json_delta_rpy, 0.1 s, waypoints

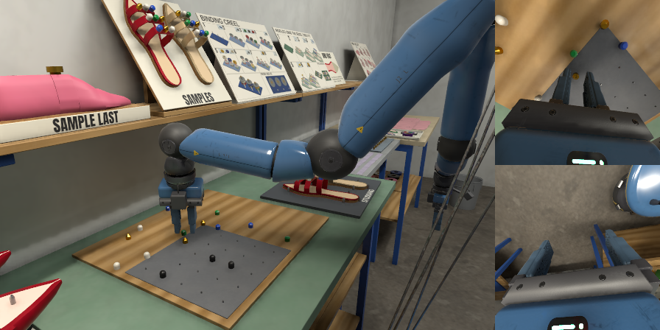R 102 -538 649, 0 0 -100, 0 100 0, 94. L 607 342 871, 10 -15 -98, -85 -53 0, 26. Base. Camera 82 894 1243, 51 -81 -28, -85 -53 0

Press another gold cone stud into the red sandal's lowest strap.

{"right": {"position": {"x": 0.0, "y": -0.3, "z": -2.8}}, "left": {"position": {"x": 0.0, "y": 0.1, "z": -2.6}, "rotation": {"roll": 0.0, "pitch": -0.1, "yaw": 0.0}}, "base": {"forward": -0.6, "left": 0.3, "turn_left": 0.0}}
